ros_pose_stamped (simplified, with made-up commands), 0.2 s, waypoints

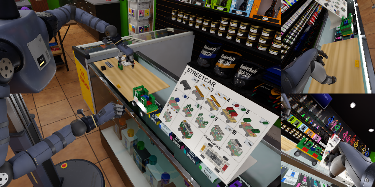R 451 -48 73, 78 37 -50, 45 21 87, 0, tips 21 43 81, 18 44 123, 6 43 74, -10 40 66, -22 39 60. L 451 350 121, 0 -1 -100, -90 44 0, 49, tips 15 -3 124, 15 -90 125, 6 -44 74, -10 -40 66, -22 -39 60. Base. Camera 511 -748 674, 2 82 -58, 100 -3 0
right_pose: {position: {x: 0.4510, y: -0.0483, z: 0.0734}, orientation: {x: 0.464, y: 0.731, z: 0.423, w: 0.268}}
right_gripper: {position: 0.0000}
right_thumb: {thumb_x: 0.0208, thumb_y: 0.0432, thumb_z: 0.0805}
right_index: {index_x: 0.0180, index_y: 0.0440, index_z: 0.1231}
right_middle: {middle_x: 0.0057, middle_y: 0.0432, middle_z: 0.0745}
right_ring: {ring_x: -0.0102, ring_y: 0.0400, ring_z: 0.0659}
right_little: {little_x: -0.0224, little_y: 0.0391, little_z: 0.0598}
left_pose: {position: {x: 0.4506, y: 0.3497, z: 0.1209}, orientation: {x: 0.528, y: -0.849, z: 0.002, w: 0.004}}
left_gripper: {position: 0.0493}
left_thumb: {thumb_x: 0.0149, thumb_y: -0.0026, thumb_z: 0.1242}
left_index: {index_x: 0.0153, index_y: -0.0903, index_z: 0.1253}
left_middle: {middle_x: 0.0061, middle_y: -0.0435, middle_z: 0.0742}
left_ring: {ring_x: -0.0099, ring_y: -0.0402, ring_z: 0.0659}
left_little: {little_x: -0.0215, little_y: -0.0393, little_z: 0.0596}
base: {forward: 0.0000, left: 0.0000, turn_left: 0.000}

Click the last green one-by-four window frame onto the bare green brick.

right_pose: {position: {x: 0.4509, y: -0.0483, z: 0.0735}, orientation: {x: 0.465, y: 0.730, z: 0.423, w: 0.268}}
right_thumb: {thumb_x: 0.0211, thumb_y: 0.0447, thumb_z: 0.0799}
right_index: {index_x: 0.0178, index_y: 0.0452, index_z: 0.1232}
right_middle: {middle_x: 0.0057, middle_y: 0.0432, middle_z: 0.0744}
right_ring: {ring_x: -0.0102, ring_y: 0.0401, ring_z: 0.0656}
right_little: {little_x: -0.0223, little_y: 0.0391, little_z: 0.0598}
left_pose: {position: {x: 0.4404, y: 0.3828, z: 0.1137}, orientation: {x: 0.456, y: -0.890, z: 0.002, w: 0.005}}
left_gripper: {position: 0.0494}
left_thumb: {thumb_x: 0.0150, thumb_y: -0.0023, thumb_z: 0.1242}
left_middle: {middle_x: 0.0061, middle_y: -0.0435, middle_z: 0.0743}
left_ring: {ring_x: -0.0100, ring_y: -0.0402, ring_z: 0.0656}
left_little: {little_x: -0.0209, little_y: -0.0393, little_z: 0.0589}
base: {forward: 0.0001, left: 0.0000, turn_left: 0.000}
